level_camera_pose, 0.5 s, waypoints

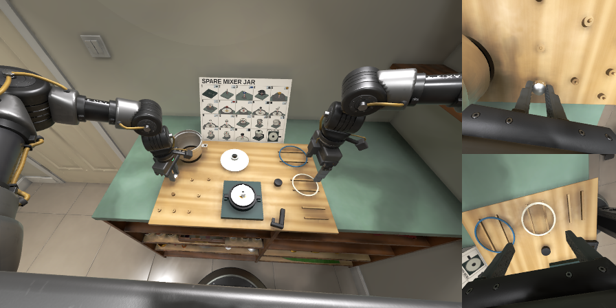R 290 477 353, 0 100 0, -5 0 -100, 96. L -231 578 381, 0 100 0, -24 0 -97, 25. Base. Camera 621, 0 76 65, 100 0 0
R572619338500600500495500400096 L442644345500600500476500403025 B500500500

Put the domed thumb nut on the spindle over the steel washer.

R573619338 L477626333500600500535500406001
